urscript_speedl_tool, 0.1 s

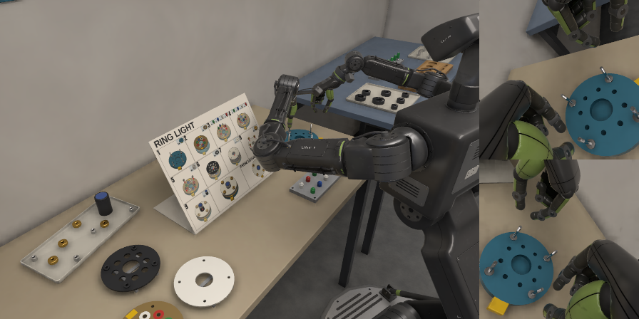R 306 647 1320, 0 100 0, -98 0 18, 9, tips 15 30 124, 16 63 125, 6 43 74, -10 40 66, -22 39 59. L 177 665 1249, 0 100 0, -11 0 -99, 5, tips 15 -32 123, 16 -60 124, 7 -43 74, -10 -40 65, -21 -39 59. Base. Camera 1614, -1 55 83, 100 2 0

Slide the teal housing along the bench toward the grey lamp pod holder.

speedl(in_tool([-0.013, 0.085, 0.083, 0.01, -0.05, -0.18]), a=5) # right
rq_move(224) # right
set_thumb([0.000, 0.000, 0.000]) # right
set_index([0.000, 0.000, 0.000]) # right
set_middle([0.000, 0.000, 0.000]) # right
set_ring([0.000, 0.000, 0.000]) # right
set_little([0.000, 0.000, 0.000]) # right
speedl(in_tool([0.007, -0.017, 0.034, 0.00, 0.00, 0.00]), a=5) # left
rq_move(224) # left
set_thumb([0.000, 0.000, 0.000]) # left
set_index([0.000, 0.000, 0.000]) # left
set_middle([0.000, 0.000, 0.000]) # left
set_ring([0.000, 0.000, 0.000]) # left
set_little([0.000, 0.000, 0.000]) # left
set_base([0.000, 0.000, 0.00])
